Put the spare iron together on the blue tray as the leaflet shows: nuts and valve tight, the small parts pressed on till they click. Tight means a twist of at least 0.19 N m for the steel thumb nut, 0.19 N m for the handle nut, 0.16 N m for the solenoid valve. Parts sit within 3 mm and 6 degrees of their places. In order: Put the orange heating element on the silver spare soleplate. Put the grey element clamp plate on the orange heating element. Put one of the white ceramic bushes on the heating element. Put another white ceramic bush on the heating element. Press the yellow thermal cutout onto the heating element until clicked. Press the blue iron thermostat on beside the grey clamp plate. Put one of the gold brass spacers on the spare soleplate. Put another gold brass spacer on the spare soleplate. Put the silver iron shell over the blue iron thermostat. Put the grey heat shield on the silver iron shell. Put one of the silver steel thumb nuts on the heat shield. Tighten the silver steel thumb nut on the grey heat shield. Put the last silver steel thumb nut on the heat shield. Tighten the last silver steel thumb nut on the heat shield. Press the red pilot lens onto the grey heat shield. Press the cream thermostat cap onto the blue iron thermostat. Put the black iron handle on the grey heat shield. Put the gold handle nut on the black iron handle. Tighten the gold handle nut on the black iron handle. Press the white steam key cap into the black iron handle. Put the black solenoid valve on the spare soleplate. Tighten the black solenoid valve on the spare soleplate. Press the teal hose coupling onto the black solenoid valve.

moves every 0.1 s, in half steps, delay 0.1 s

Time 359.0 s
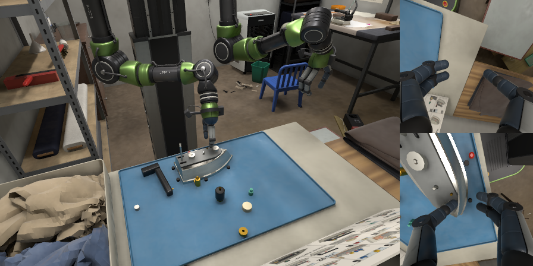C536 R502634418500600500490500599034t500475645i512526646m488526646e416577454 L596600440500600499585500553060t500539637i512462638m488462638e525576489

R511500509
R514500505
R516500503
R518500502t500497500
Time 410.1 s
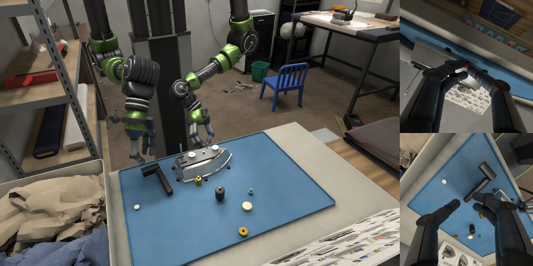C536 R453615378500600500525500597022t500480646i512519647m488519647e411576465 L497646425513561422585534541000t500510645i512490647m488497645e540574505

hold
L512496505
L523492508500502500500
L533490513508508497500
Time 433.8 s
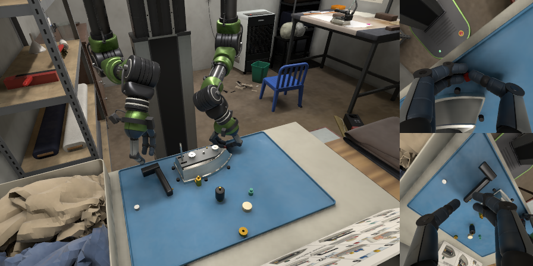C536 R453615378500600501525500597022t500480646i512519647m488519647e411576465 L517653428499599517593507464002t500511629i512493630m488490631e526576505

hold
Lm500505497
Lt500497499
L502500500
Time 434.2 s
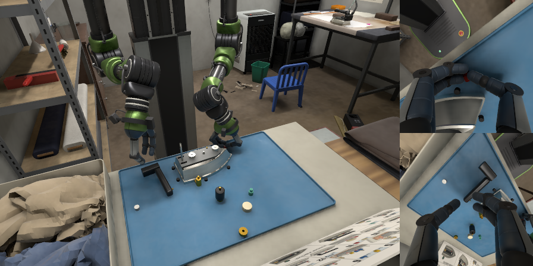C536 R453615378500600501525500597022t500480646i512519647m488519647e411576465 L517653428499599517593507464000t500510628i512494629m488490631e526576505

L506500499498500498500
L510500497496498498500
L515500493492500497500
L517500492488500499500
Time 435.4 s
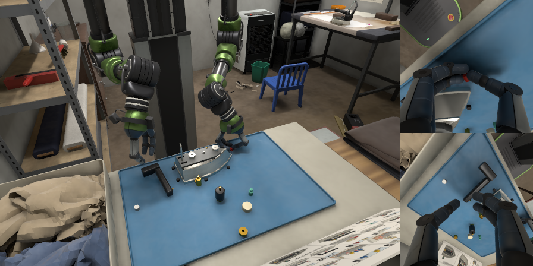C536 R453615378500600500525500597022t500480646i512519647m488519647e411576465 L523653424502600496593496464000t500509628i512495629m488489631e527574513

hold
hold
L502500502
L502498504
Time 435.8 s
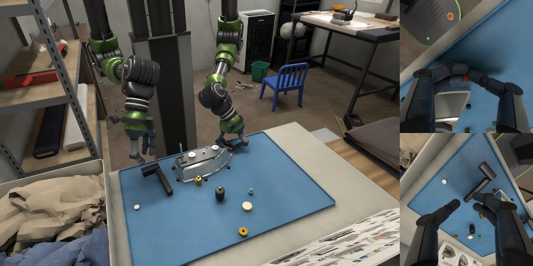C536 R453615378500600500525500597022t500480646i512519647m488519647e411576465 L523653424502600496593496464001t500510629i512495629m488489631e527574513

L502494504
L500490502
L500488500m500506496
L500488500
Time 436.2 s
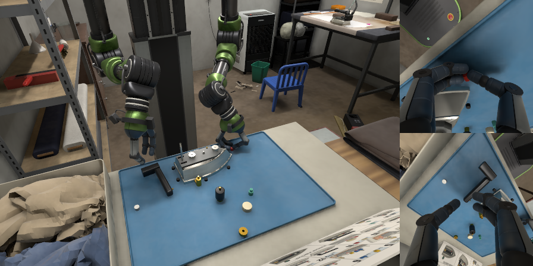C536 R453615378500600501525500597022t500480646i512519647m488519647e411576465 L524652424502600496593496464001t500510629i512495629m488490631e528574513

hold
hold
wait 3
L500490502502500498500
L502482500506502499500
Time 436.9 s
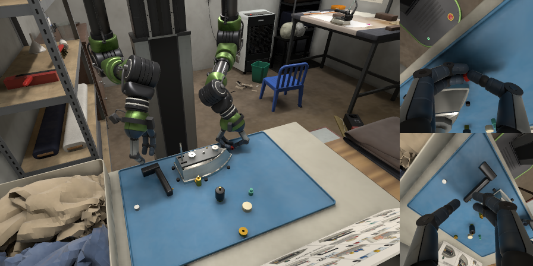C536 R453615378500600500525500597022t500480646i512519647m488519647e411576465 L524651424502600496593496464001t500510629i512495629m488490631e528574513

L509478495513508495500
L517480490521514490500
L525484486529520487500
L530488485536522485500
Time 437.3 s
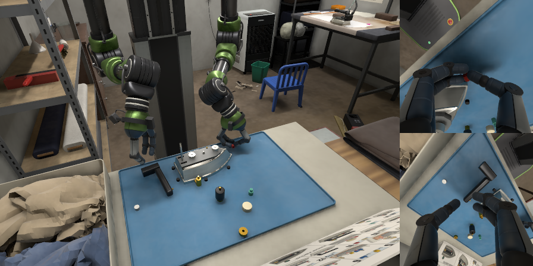C536 R453615378500600500525500597022t500480646i512519647m488519647e411576465 L526648423506600504591496459001t500510629i512495629m488490631e526575509

L532492485538522483500
L532494485536524483500
L532496485536524483500
L534496485536524483500
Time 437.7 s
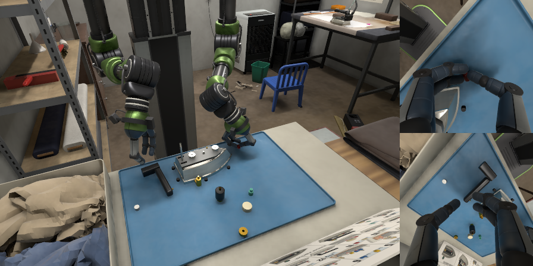C536 R453615378500600501525500597022t500480646i512519647m488519647e411576465 L531647421517595525584499446001t500510629i512495629m488490631e523576499

L534494485536522483500
L534492485536522483500
L533492487536524483500
L533494487538524483500
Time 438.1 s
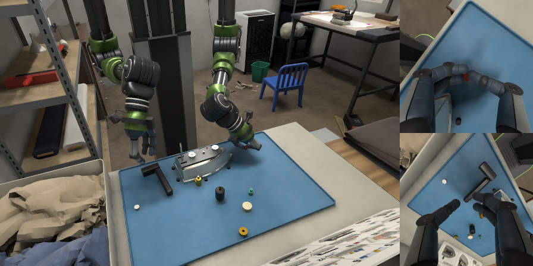C536 R453615378500600501525500597022t500480646i512519647m488519647e411576465 L538646418533584543575505434001t500510629i512495629m488490631e521576488

L533496487538524483500
L534498485536524485500
L535500487536524485500
L535500487536524485500
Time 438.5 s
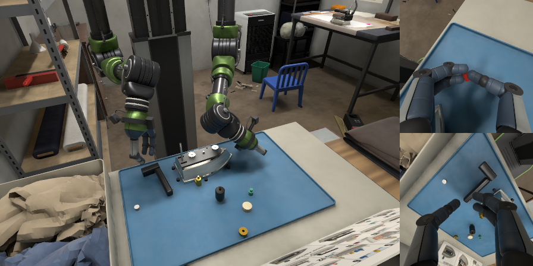C536 R453615378500600500525500597022t500480646i512519647m488519647e411576465 L545645415547569555565515426001t500510629i512495629m488490631e520576479

L535500489536524483500
L533502489536522483500
L527508488532520485500
L521514490527518488500
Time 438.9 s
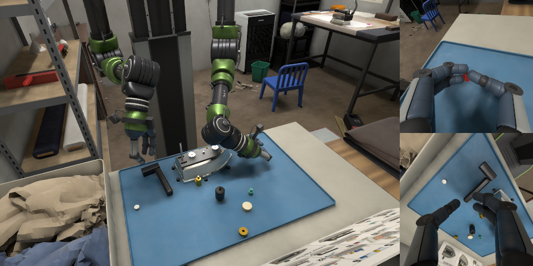C536 R453615378500600500525500597022t500480646i512519647m488519647e411576465 L551646413561551561557526422001t500510629i512495629m488490631e518574470

L513520495517512494500
L506522499
L502518500
hold
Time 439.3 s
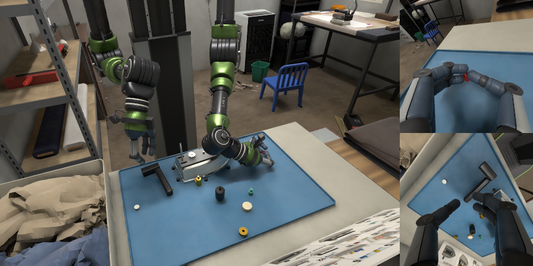C536 R453615378500600501525500597022t500480646i512519647m488519647e411576465 L553649412566544561554530421001t500510629i512495629m488490631e517572465

L500502502
hold
Lm500507496
hold
hold
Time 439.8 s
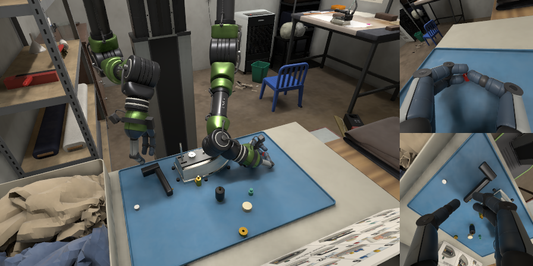C536 R453615378500600501525500597022t500480646i512519647m488519647e411576465 L553650412566544561554530421001t500510629i512495629m488490631e517572464

L500500502
L500502502
L500504500
L500504500
L500502502
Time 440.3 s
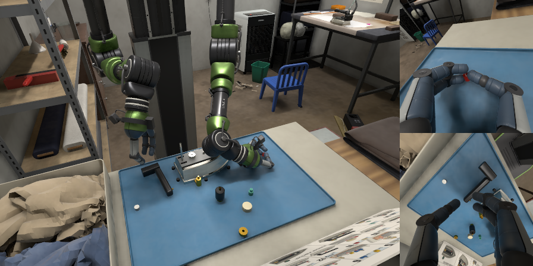C536 R453615378500600501525500597022t500480646i512519647m488519647e411576465 L552650412566544561554530421001t500510629i512495629m488490631e517572464

L500502504
L500502504
L500504504
hold
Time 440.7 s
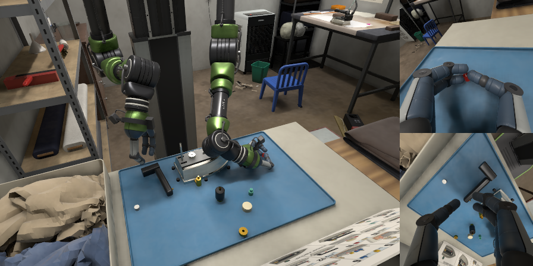C536 R453615378500600501525500597022t500480646i512519647m488519647e411576465 L552651412566544561554530421001t500510629i512495629m488490631e517572463

L500502502
hold
L500502500
L500498502
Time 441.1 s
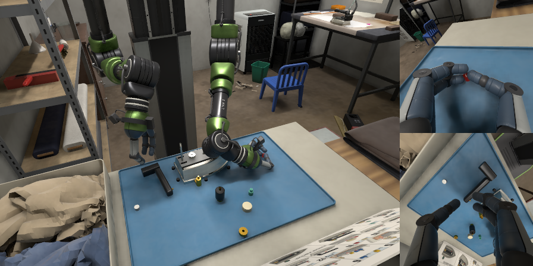C536 R453615378500600501525500597022t500480646i512519647m488519647e411576465 L552651412566544561553530421001t500510629i512495629m488490631e517572463

hold
hold
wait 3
L500500502500500498500t500499500m500504498
L498500502t500499500m500501500
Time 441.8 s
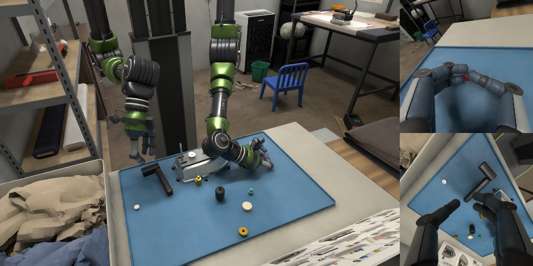C536 R453615378500600501525500597022t500480646i512519647m488519647e411576465 L552651413566544561554530421001t500510629i512495629m488490631e517572463

Lt500501500i500499500m500499500
Lt500503500i500497500m500497500
Lt500505499i500495500m500496499
Lt500506500i500492501m500495500
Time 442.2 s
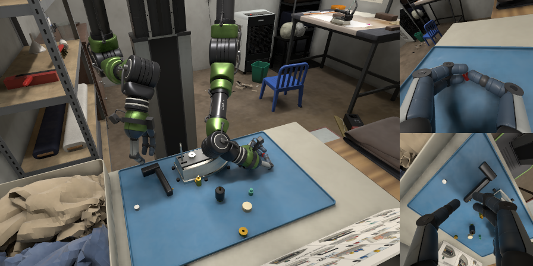C536 R453615378500600501525500597022t500480646i512519647m488519647e411576465 L552651412566544561554529421006t500513629i512492629m488488631e517572463

Lt500504500i500493501m500496499
hold
Li500497501
Li500498501
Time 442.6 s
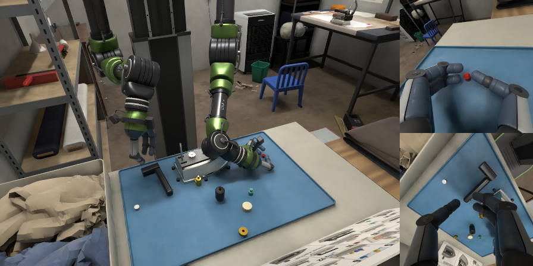C536 R453615378500600501525500597022t500480646i512519647m488519647e411576465 L552651412566544561554529421015t500517629i512485630m488484630e517572463

hold
L500496502t500505500i500495500m500496500
L498482502i500494500m500495500
L498466502498500502500t500505500
L498460502485496513500
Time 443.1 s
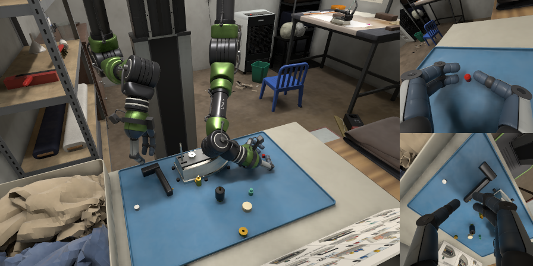C536 R453616378500600501525500597022t500480646i512519647m488519647e411576465 L552648412566545561554529421025t500522629i512479630m488479630e517572465

L502464502469492527500
L504470504458488538500
L504472504452486542500
L504474502452486544500
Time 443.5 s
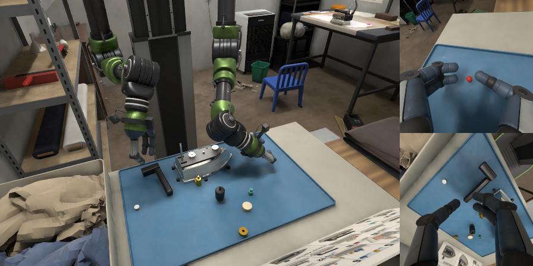C536 R453615378500600501525500597022t500480646i512519647m488519647e411576465 L552644412551568552553522419027t500523629i512479630m488479630e521576480

L502476502450486544500
L502478500452486546500
L500480500450486546500
L500480500450486546500
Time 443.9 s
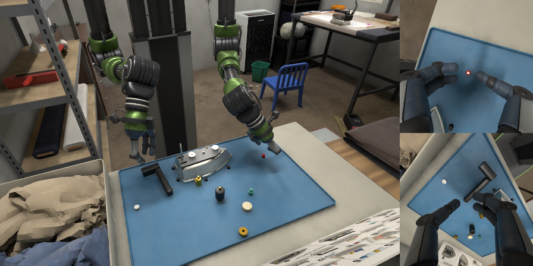C536 R453615378500600501525500597022t500480646i512519647m488519647e411576465 L551640411521594528556512418027t500523629i512479630m488479630e522577495

L498480502452486544500
L498480500458488536500
L494482497467490529500
L494490495478494516500
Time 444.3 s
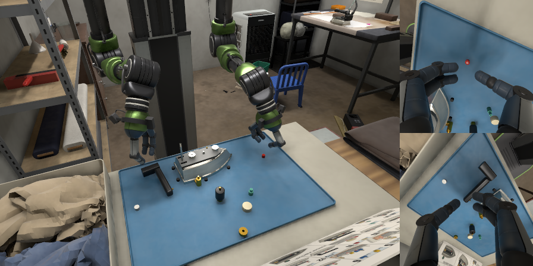C536 R453615378500600500525500597022t500480646i512519647m488519647e411576465 L551636411499600505560505420027t500523629i512479630m488479630e519576505

L494498495
L496504498498500502500
hold
hold
